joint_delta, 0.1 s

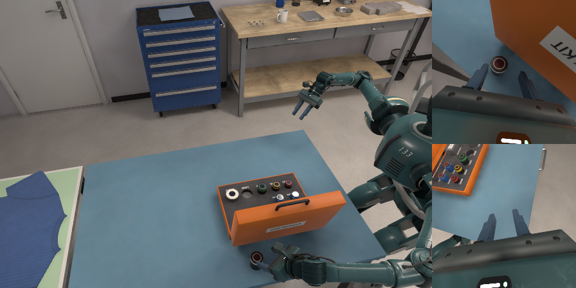R joints 124 97 -105 126 -79 62 -4, 412 -324 972, 58 41 -71, 58 -82 0, 36. L joints 91 53 -92 57 -53 59 -55, 650 355 894, 47 -53 -71, -75 -66 0, 66. Torso joints 266. Base. Camera 808 804 1857, 1 -73 -69, -100 1 -3

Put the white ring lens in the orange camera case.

L492466506448504506483500 B500500500
